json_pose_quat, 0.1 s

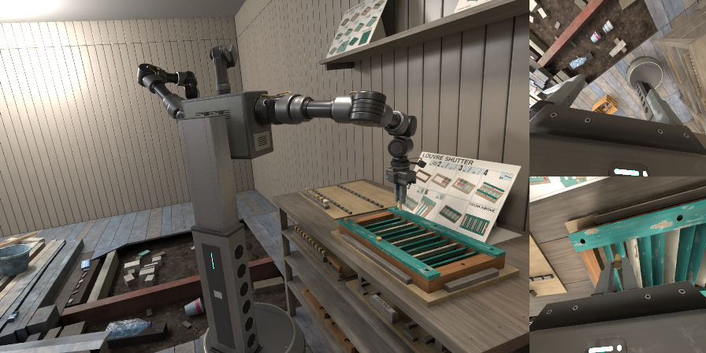R 194 -692 142, 0 1 -100, -64 -77 0, 15. L 335 493 467, 0 0 -100, 0 -100 0, 110. Base. Camera -1005 -881 560, 80 54 -24, 54 -84 -11
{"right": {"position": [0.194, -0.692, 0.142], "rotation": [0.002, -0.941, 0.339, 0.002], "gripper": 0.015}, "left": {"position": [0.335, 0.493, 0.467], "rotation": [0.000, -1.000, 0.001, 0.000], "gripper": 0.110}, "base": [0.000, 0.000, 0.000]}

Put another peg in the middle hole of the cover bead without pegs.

{"right": {"position": [0.163, -0.746, 0.142], "rotation": [0.000, -0.940, 0.340, 0.001], "gripper": 0.000}}
